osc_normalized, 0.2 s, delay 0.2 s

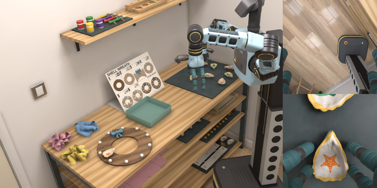R 133 -754 32, 0 0 -100, 64 77 0, 43, tips 19 -29 131, 19 30 131, -19 32 132, -19 -32 132. L 452 355 525, 0 0 -100, 0 -100 0, 112, tips 19 66 131, 19 -66 131, -19 -66 131, -19 66 131. Base. Camera 731 1571 1242, -2 -85 -53, -99 9 -10

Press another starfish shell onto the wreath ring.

[0.000, 0.000, 0.000, 0.000, 0.000, 0.000, 0.69, 0.000, -0.022, -0.011, 0.000, 0.010, -0.012, 0.000, -0.075, -0.010, 0.000, 0.077, -0.010, 0.000, 0.000, 0.000, 0.000, 0.000, 0.000, -1.00, 0.000, 0.000, 0.000, 0.000, 0.000, 0.000, 0.000, 0.000, 0.000, 0.000, 0.000, 0.000, 0.000, 0.000, 0.000]
